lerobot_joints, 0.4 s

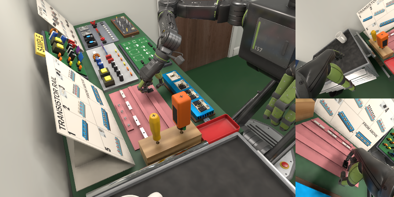R joints 91 53 -93 115 55 -75 74, 508 -203 832, 0 1 -100, 99 -10 0, 24, tips 16 20 106, 16 74 108, 7 44 65, -10 41 58, -22 41 53. L joints 102 50 -46 98 76 -115 38, 458 288 1124, 0 0 -100, -100 0 0, 96, tips 15 12 123, 21 -106 124, 4 -106 125, -13 -107 122, -28 -104 102. Torso joints 275. Base. Camera 814 425 1431, -30 -67 -68, -87 49 -10
{"right_j1.pos": 91.5, "right_j2.pos": 52.7, "right_j3.pos": -92.8, "right_j4.pos": 115.2, "right_j5.pos": 54.9, "right_j6.pos": -75.3, "right_j7.pos": 73.5, "right_grip.pos": 25, "right_thumb_x.pos": 16.1, "right_thumb_y.pos": 20.1, "right_thumb_z.pos": 106.4, "right_index_x.pos": 16.4, "right_index_y.pos": 73.6, "right_index_z.pos": 107.6, "right_middle_x.pos": 6.5, "right_middle_y.pos": 43.8, "right_middle_z.pos": 65.2, "right_ring_x.pos": -9.8, "right_ring_y.pos": 41.3, "right_ring_z.pos": 58.0, "right_little_x.pos": -21.6, "right_little_y.pos": 40.7, "right_little_z.pos": 52.8, "left_j1.pos": 101.9, "left_j2.pos": 50.0, "left_j3.pos": -46.0, "left_j4.pos": 97.6, "left_j5.pos": 76.1, "left_j6.pos": -115.3, "left_j7.pos": 38.3, "left_grip.pos": 100, "left_thumb_x.pos": 15.0, "left_thumb_y.pos": 12.0, "left_thumb_z.pos": 123.1, "left_index_x.pos": 21.1, "left_index_y.pos": -105.6, "left_index_z.pos": 124.2, "left_middle_x.pos": 4.0, "left_middle_y.pos": -106.2, "left_middle_z.pos": 125.3, "left_ring_x.pos": -12.6, "left_ring_y.pos": -106.9, "left_ring_z.pos": 121.5, "left_little_x.pos": -28.1, "left_little_y.pos": -104.4, "left_little_z.pos": 102.2, "t1.pos": 274.5, "forward.pos": 0.0, "left.pos": 0.0, "turn_left.pos": 0.0}

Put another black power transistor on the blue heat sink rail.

{"right_j1.pos": 96.0, "right_j2.pos": 55.6, "right_j3.pos": -91.7, "right_j4.pos": 129.4, "right_j5.pos": 58.0, "right_j6.pos": -84.2, "right_j7.pos": 82.3, "right_grip.pos": 21, "right_thumb_x.pos": 16.1, "right_thumb_y.pos": 22.1, "right_thumb_z.pos": 106.3, "right_index_x.pos": 16.4, "right_index_y.pos": 71.6, "right_index_z.pos": 107.5, "right_middle_x.pos": 6.5, "right_middle_y.pos": 43.9, "right_middle_z.pos": 66.4, "right_ring_x.pos": -9.8, "right_ring_y.pos": 41.3, "right_ring_z.pos": 60.0, "right_little_x.pos": -20.7, "right_little_y.pos": 39.9, "right_little_z.pos": 54.2, "left_j1.pos": 102.0, "left_j2.pos": 50.0, "left_j3.pos": -46.0, "left_j4.pos": 97.4, "left_j5.pos": 76.1, "left_j6.pos": -115.3, "left_j7.pos": 38.3, "left_grip.pos": 100, "left_thumb_x.pos": 15.0, "left_thumb_y.pos": 12.0, "left_thumb_z.pos": 123.1, "left_index_x.pos": 21.1, "left_index_y.pos": -105.6, "left_index_z.pos": 124.2, "left_middle_x.pos": 4.0, "left_middle_y.pos": -106.2, "left_middle_z.pos": 125.3, "left_ring_x.pos": -12.6, "left_ring_y.pos": -106.9, "left_ring_z.pos": 121.5, "left_little_x.pos": -28.1, "left_little_y.pos": -104.4, "left_little_z.pos": 102.2, "t1.pos": 273.9, "forward.pos": 0.1, "left.pos": -0.2, "turn_left.pos": 0.0}
